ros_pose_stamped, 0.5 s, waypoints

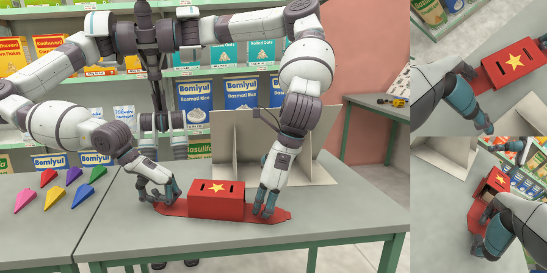R 617 52 9, -1 -4 -100, 27 96 -5, 15, tips 24 33 134, 26 81 135, 9 54 93. L 662 360 65, -60 -7 -79, -77 32 56, 119, tips 21 14 152, 30 -130 154, 6 -130 154. Base. Camera 1286 174 463, -94 4 -34, 7 100 -6
right_pose: {position: {x: 0.6174, y: 0.0517, z: 0.0092}, orientation: {x: -0.134, y: -0.991, z: 0.023, w: 0.003}}
right_gripper: {position: 0.0149}
right_thumb: {thumb_x: 0.0242, thumb_y: 0.0326, thumb_z: 0.1342}
right_index: {index_x: 0.0258, index_y: 0.0815, index_z: 0.1350}
right_middle: {middle_x: 0.0087, middle_y: 0.0543, middle_z: 0.0930}
left_pose: {position: {x: 0.6617, y: 0.3599, z: 0.0654}, orientation: {x: 0.563, y: -0.761, z: -0.159, w: 0.280}}
left_gripper: {position: 0.1190}
left_thumb: {thumb_x: 0.0214, thumb_y: 0.0137, thumb_z: 0.1519}
left_index: {index_x: 0.0299, index_y: -0.1296, index_z: 0.1536}
left_middle: {middle_x: 0.0056, middle_y: -0.1304, middle_z: 0.1545}
base: {forward: 0.0000, left: 0.0000, turn_left: 0.000}

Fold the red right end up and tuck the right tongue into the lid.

right_pose: {position: {x: 0.6206, y: 0.0601, z: 0.0066}, orientation: {x: -0.135, y: -0.991, z: -0.001, w: 0.000}}
right_gripper: {position: 0.0107}
right_thumb: {thumb_x: 0.0237, thumb_y: 0.0372, thumb_z: 0.1322}
right_middle: {middle_x: 0.0088, middle_y: 0.0544, middle_z: 0.0925}
left_pose: {position: {x: 0.6589, y: 0.3601, z: 0.0582}, orientation: {x: 0.557, y: -0.759, z: -0.168, w: 0.293}}
left_thumb: {thumb_x: 0.0213, thumb_y: 0.0135, thumb_z: 0.1519}
left_middle: {middle_x: 0.0059, middle_y: -0.1417, middle_z: 0.1531}
